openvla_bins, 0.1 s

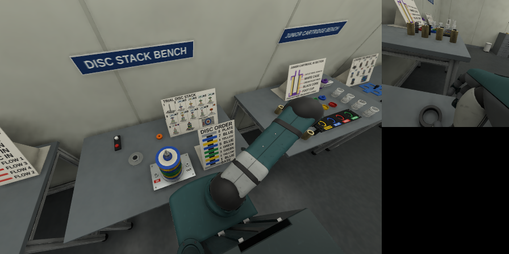R 407 200 863, -2 11 99, 99 -10 3, 36, tips 15 12 111, 15 82 113, 6 44 74. Base. Camera 850, 0 -62 -79

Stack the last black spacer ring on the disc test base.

128 129 128 134 130 134 96 128 128 128 128 128 128 128 128 128 128 128 128
